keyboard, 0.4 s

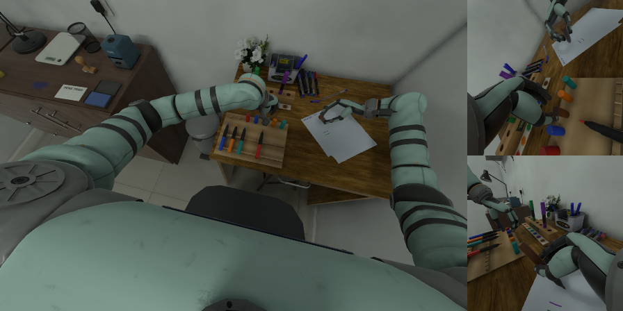R 320 503 329, -70 64 -31, -40 0 92, 10, tips 13 27 104, 17 50 105, 3 50 105. L 111 504 353, 0 100 0, -75 0 -66, 25, tips 13 -20 105, 20 -58 105, 6 -58 105. Base. Camera 577, -3 94 35, 100 3 0

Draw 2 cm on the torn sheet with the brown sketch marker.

R> a2 x10 L> a1
